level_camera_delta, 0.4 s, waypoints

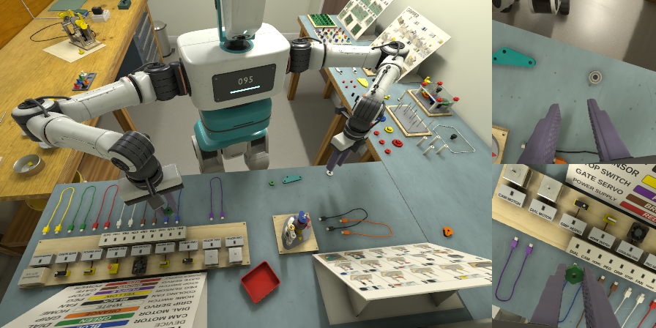R -205 584 262, 0 100 0, -92 0 -38, 23. L 346 659 482, 0 100 -1, 85 1 52, 38. Base. Camera 782, 2 81 59, 100 -2 0

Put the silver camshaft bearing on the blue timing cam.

R500500500500500500478 L530562538501492500500 B500500500
